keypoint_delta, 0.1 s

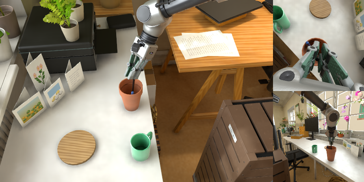R -26 676 689, -40 86 -31, -61 0 79, 9. Camera 871, -1 75 66, 100 1 0

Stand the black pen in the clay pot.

R500525500495500507505500493
